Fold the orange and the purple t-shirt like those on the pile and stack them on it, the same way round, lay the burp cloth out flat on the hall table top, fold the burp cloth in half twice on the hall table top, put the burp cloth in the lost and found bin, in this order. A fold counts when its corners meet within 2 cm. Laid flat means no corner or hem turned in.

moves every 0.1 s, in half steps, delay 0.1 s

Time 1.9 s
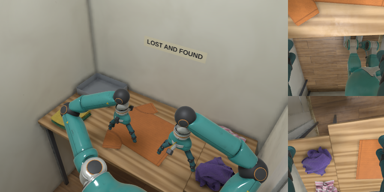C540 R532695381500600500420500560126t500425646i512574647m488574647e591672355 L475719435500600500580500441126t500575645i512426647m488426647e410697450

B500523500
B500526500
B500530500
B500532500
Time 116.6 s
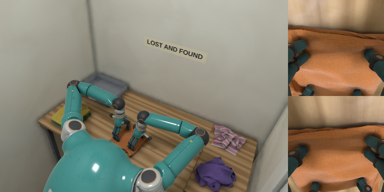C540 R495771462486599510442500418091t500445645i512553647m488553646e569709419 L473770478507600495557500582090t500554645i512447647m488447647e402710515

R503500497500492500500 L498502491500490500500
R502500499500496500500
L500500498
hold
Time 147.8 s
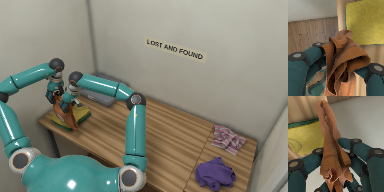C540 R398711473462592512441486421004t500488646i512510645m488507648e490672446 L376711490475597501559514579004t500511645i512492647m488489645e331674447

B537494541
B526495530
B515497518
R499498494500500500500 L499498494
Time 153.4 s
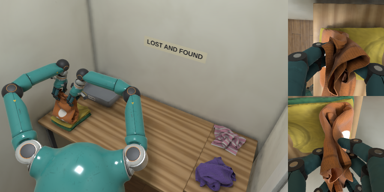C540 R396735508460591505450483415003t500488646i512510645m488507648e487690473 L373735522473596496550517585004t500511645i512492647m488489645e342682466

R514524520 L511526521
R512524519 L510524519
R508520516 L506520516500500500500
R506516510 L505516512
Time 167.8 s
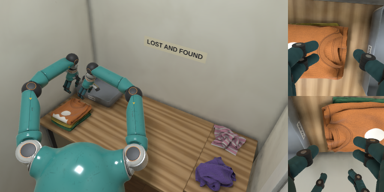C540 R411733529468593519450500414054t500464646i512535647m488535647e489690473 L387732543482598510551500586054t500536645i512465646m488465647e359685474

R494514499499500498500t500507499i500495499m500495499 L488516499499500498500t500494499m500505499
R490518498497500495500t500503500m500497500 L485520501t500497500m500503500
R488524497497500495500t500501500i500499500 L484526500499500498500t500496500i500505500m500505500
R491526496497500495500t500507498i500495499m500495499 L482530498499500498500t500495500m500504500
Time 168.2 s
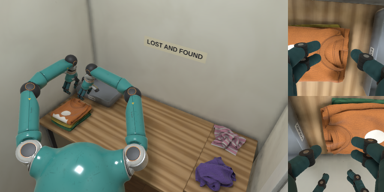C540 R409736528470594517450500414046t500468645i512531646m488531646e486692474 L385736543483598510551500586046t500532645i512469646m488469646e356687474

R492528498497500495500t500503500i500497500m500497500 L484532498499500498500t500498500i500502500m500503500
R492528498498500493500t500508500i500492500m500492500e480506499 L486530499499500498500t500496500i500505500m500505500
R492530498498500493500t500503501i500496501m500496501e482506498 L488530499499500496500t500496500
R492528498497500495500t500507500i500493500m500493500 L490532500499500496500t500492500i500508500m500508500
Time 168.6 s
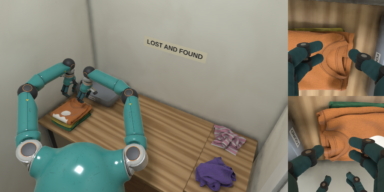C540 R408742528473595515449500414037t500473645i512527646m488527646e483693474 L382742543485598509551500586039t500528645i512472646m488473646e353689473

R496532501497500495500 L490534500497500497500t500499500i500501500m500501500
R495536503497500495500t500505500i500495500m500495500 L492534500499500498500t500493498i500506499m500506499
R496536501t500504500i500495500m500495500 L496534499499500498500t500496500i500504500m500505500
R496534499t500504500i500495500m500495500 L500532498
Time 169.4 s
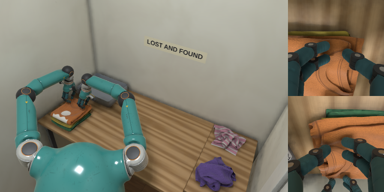C540 R406757528477597513449500414010t500487644i512514646m488514646e480701475 L380757543488599507551501586018t500518645i512483646m488483646e349696474

R498508500500500498500t500496502i500502501m500501501 L498506500t500494498i500504499m500505499
Lt500502502i500500501m500499501
R500500500500500500500 Lt500498500i500502500m500502500
Lt500493498i500505499m500505499
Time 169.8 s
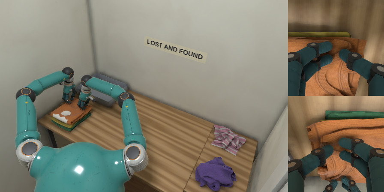C540 R406758528478597513449500414012t500485645i512514646m488514646e479701475 L380758543488599507551500586011t500514644i512486646m488487646e349696474

Lt500491497i500507498m500507498
Rm500501500 Lt500495499i500504499m500504499
Lt500500501i500501500
L502500500t500502502i500499501m500499501
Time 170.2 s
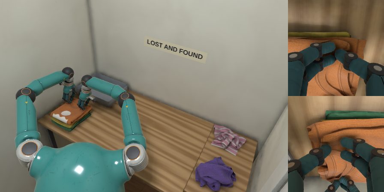C540 R406758528478597513449500414014t500484646i512515646m488515646e479701475 L380758543488599507551501586000t500507643i512491644m488492645e349696474

R500500502 L503498503t500503501
R501500504 L505498505t500508502i500494502m500493502
R505498505 L504500507
R500500498 L499500498
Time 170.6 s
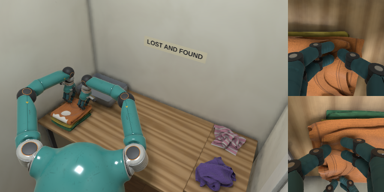C540 R407758528478597513449500414014t500484646i512515646m488515646e479701475 L381758544488599507551501586010t500514645i512487646m488487646e350696475

hold
hold
hold
hold
R500500502 L501500502
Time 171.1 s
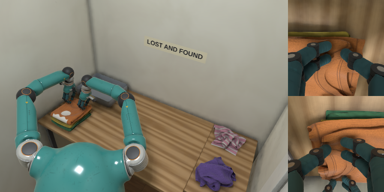C540 R406758528478597513449500414014t500484646i512515646m488515646e479701476 L380758543488599507551500586013t500516646i512485647m488485647e349696475

R501500502 L501500504
R503500505 L503502505
R504500507 L504502507
R504500507 L504500509
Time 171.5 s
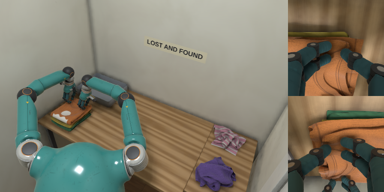C540 R407758529478597513449500414014t500484646i512515646m488515646e479702476 L381758544488599507551501586014t500516646i512485647m488485647e351697475

R506500510 L506500510
R506500510 L508500510
R504502509 L505502512
R504500507 L506502510
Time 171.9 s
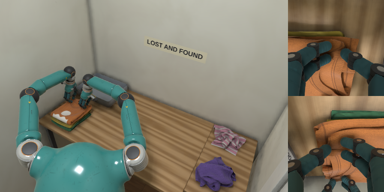C540 R408758531478597513449500414014t500484646i512515646m488515646e479702476 L382758546488599506551501586014t500516646i512485647m488485647e354698477

R504500507 L506502508
R505500505 L503500505
R503502503 L501500504
R501500502
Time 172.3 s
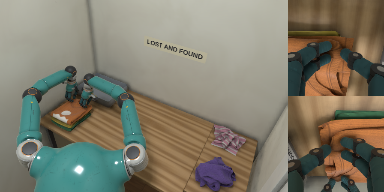C540 R409758532478597513449500414014t500484646i512515647m488515646e479703476 L383758548488599507551501586014t500516646i512485647m488485647e356698477

hold
hold
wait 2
R500500500502500499500m500501500 L500500500502500499500t500501500m500499500
R500500500505500497500t500498500i500502500m500502500 L500500500505500497500t500502500i500498500m500498500
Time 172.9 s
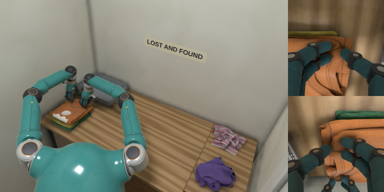C540 R409758532478597513449500414014t500484646i512515647m488515646e479703476 L383758548488599507551500586014t500516646i512485647m488485647e355698477

R500500500506502493500 L500500498507500496500t500502500
R498502500508502492500t500497500i500503500m500503500 L500500500510500492500t500503500i500497500m500497500
R498502501511500490500 L498500500511502490500
R500502502513500491500t500497500i500503500m500504500 L498502500511500488500t500504500i500496500m500496500
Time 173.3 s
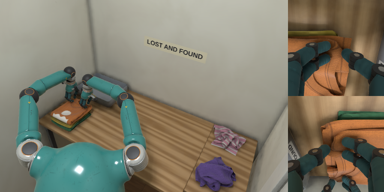C540 R409758532483597519449508414019t500481646i512518647m488518646e478701475 L383758548492599513551492586019t500518646i512483647m488483647e349697475

R501500502513500491500 L500502502511500488500
R501500502513500489500t500496500i500503500m500504500 L500500502513500489500t500503500i500496500m500497500
R500500502513500489500m500502500 L500500502513500489500t500502500m500497500
R500502502513500491500i500502500m500502500 L501502504511500490500t500502500i500498500
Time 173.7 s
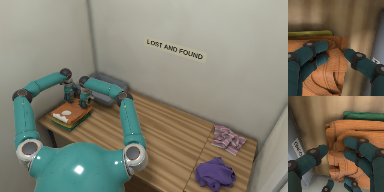C540 R409758533491596528450520416027t500478646i512521647m488521646e476699474 L383758548501597522550480585026t500522646i512479647m488479647e342697472

R502500507508500492500i500502500 L503502505508502492500t500502500
R504500509506500493500t500499500 L504500507507502496500i500499500
R504500509 L504500509
R506500510 L506500510
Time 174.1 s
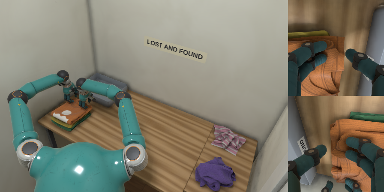C540 R410758534496594533451527417030t500476646i512524647m488523647e475698474 L384758549506596528549473583030t500524646i512477647m488477647e339698471

R508502510 L507500512
R506502510i500499499 L505502512
R504500509 L505502512
R504500509 L506500510
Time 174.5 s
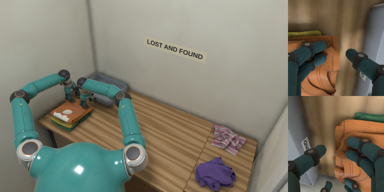C540 R411758537496594534451528417031t500476646i512524647m488523647e475699474 L385758552506596528549473583030t500524646i512477647m488477647e342699472

R504500507i500499500e499494498
R503500505i500499500 L501500502
hold
hold
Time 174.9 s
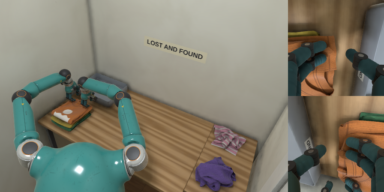C540 R412758538496594534451528417030t500476646i512523646m488523647e474698474 L386758553506596528549473583030t500524646i512477647m488477647e343699473

hold
hold
Ri500500501
R500502502
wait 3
R500488500 L500488502
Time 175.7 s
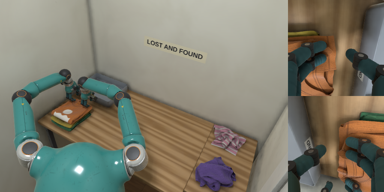C540 R412759538496594534451528417030t500476646i512523647m488523647e474699474 L386758553506596528549473583030t500524646i512477647m488477647e343699473

R500474500 L500472502
R502456500 L502452499
R504442499498502501500 L503436495498500500500
R515428489493502504500 L508428485493498504500
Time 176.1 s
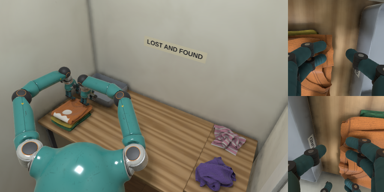C540 R412752538496594534451527417030t500476646i512523647m488523647e474695473 L386751553506596528549473583030t500524646i512477647m488477647e344695472

R530428478488500507500 L512428474489498512500
R546434472486500509500e556460497 L519436465488500514500
R555446466486500509500 L520448460489500512500
R561456461486502509500 L519460453487500511500
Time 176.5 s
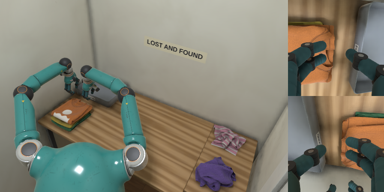C540 R419737533491596525450517415030t500476646i512523647m488523647e486687472 L389736547498598521550483585030t500524646i512477647m488477647e350688472

R563466460484506506500i500501500m500501500 L519468453487502509500i500499500m500499500e516470494
R559476459487518503500 L519474457490508506500
R553482459489530502500t500499500 L516480459493516502500t500501500
R551486459492534500500m500501500 L514484458494520499500m500499500
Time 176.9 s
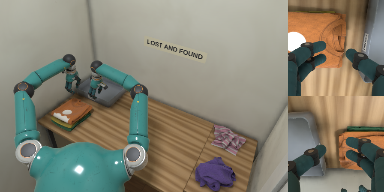C540 R432730523488598518441507420031t500476646i512524647m488524647e501683470 L393729537493599514555492583031t500524646i512476647m488476647e350683470

R551484461492534498500t500498500i500501500m500501500e546474480 L516484461494520499500t500502500i500499500m500499500
R553484459490534498500t500499500e542472477 L515486463494520499500t500501500
R553486459490532498500t500499500i500501500m500501500 L515486463494520499500t500501500i500499500m500499500
R555488460492532498500m500501500 L515488463494520499500i500499500
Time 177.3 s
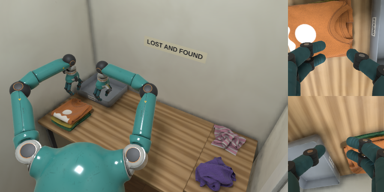C540 R444727514493599514422503437033t500474646i512524647m488524647e512678465 L396726528496599511567494574033t500526646i512476647m488476647e347681468

R556488462492534500500t500499500i500501500m500502500 L515490463494520499500t500501500i500499500m500498500
R555488460490534500500m500501500 L513490464494520499500m500499500
R553490457490534498500t500498500i500502500m500501500 L513490464494520501500t500502500i500498500m500498500
R551490459492534498500m500501500e542486471 L513492464494520501500
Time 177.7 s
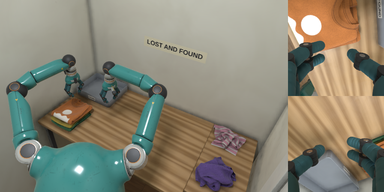C540 R456724505496599509409501459035t500473646i512525647m488526647e522676460 L399724520498600508577497563035t500527646i512475647m488474647e345680466

R553492459492534498500e542486469 L513492462494520499500
R554494455492534498500m500501500e544492470 L514494460494520499500
R552498455492532500500t500499500i500501500m500501500e545496468 L513496462494520499500t500501500i500499500m500499500
R547498458492530500500m500501500 L511498470494518499500
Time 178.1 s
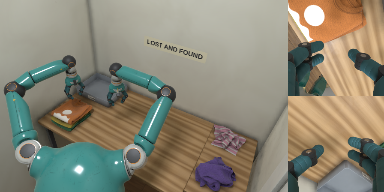C540 R468723495499600505401500484038t500472646i512527647m488527647e533673452 L402722511499600504586499551038t500528646i512473647m488473647e343679465

R541496465492526498500 L508498475494514499500
R533498475494520499500 L507500481496512499500
R523502483496512499500 L505502487498508500500
R511502490498506500500
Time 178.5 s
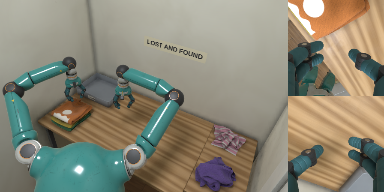C540 R476722488500600500400500502039t500471646i512527647m488527647e539674448 L404722506500600501591500541040t500529646i512472647m488472647e343679464

hold
hold
L500500500
B500500499
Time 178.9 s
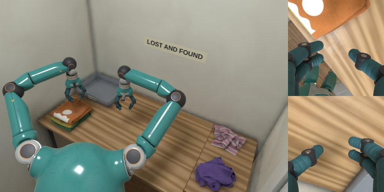C540 R477722487500600500400500503039t500471646i512527647m488527647e539674447 L404722505500600500591500541040t500529646i512472647m488472647e343679464

B500500493
B500501481
R502500500 B500501468
B500501455
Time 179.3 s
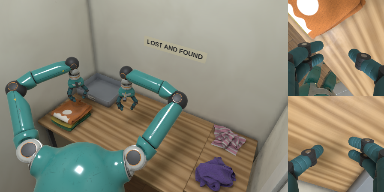C540 R482722485500600500400500509039t500471646i512527647m488527647e543674442 L411722507500600500593500536040t500529646i512472647m488472647e347679469

B501501444
B501502437
B501502430
B500502427
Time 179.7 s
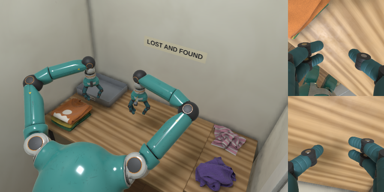C540 R502722474500600500404500527039t500471646i512528647m488527647e553674420 L435722509500600500598500517040t500529646i512472647m488472647e366679484

B500502426
B500502428
B501502433
B501502440
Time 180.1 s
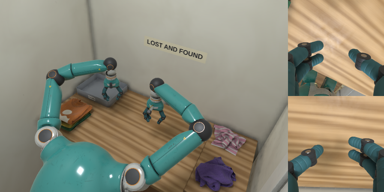C540 R521722457500600500412500548039t500471646i512527647m488527647e559674393 L464722505500600500600500495040t500529646i512472647m488472647e391679497

B500502450
B500501461
B500501473
B500500486
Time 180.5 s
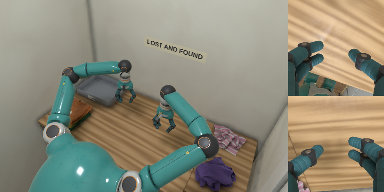C540 R530722445500600500419500558039t500471646i512527647m488527647e560674377 L479722501500600500599500483040t500529646i512472647m488472647e406679501

hold
hold
hold
hold
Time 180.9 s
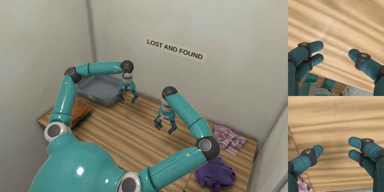C540 R530722445500600500419500559039t500471646i512528647m488527647e560674377 L480722501500600500598500482040t500529646i512472647m488472647e406679501

R502500499
R510502492t500498500i500502500m500502500
R520504484t500497500i500504500m500504500
R535508475t500495500i500505500m500505500
R547510468t500497500i500503499m500503500
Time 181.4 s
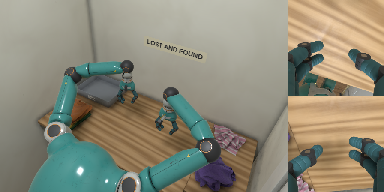C540 R533723443500600500419500559044t500469646i512530647m488530647e561676373 L480722501501600500598500482040t500529646i512472647m488472647e406679501

R559512459t500494500i500506499m500506500
R565514454t500497500i500503500m500503500
R565516452t500492500i500509500m500509500e512520441
R563514453t500497500i500504500m500504500
